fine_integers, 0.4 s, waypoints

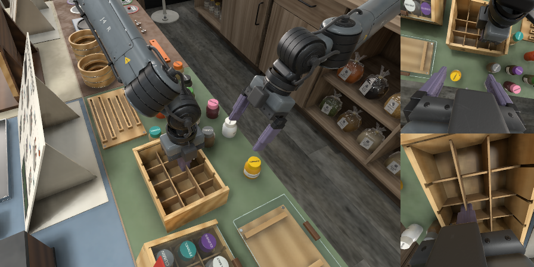R 373 -86 846, 0 0 -100, 72 -69 0, 2. L 303 52 959, 30 -30 -91, -71 -71 0, 94. Base. Camera 711 61 1415, -61 -19 -77, -31 95 1
37261,-8582,84590,-28872,-12358,23,217,30306,5234,95936,26950,-11142,5938,9400,0,0,0

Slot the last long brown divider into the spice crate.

37238,-8589,83831,-28876,-12358,14,0,30303,5238,95939,26950,-11142,5939,9400,2,-14,-1
